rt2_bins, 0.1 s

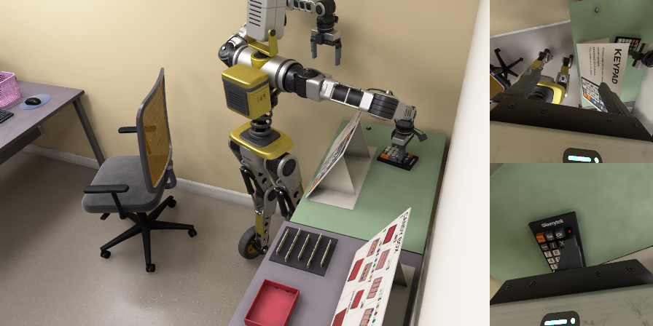R 323 -475 50, 0 0 -100, -99 -15 0, 0. L 260 -131 422, 0 0 -100, 0 -100 0, 110. Base. Camera -1010 -1199 1197, 47 64 -61, 74 -66 -12

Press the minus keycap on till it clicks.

0 128 129 122 128 128 128 255 128 128 128 128 128 128 0 128 128 128
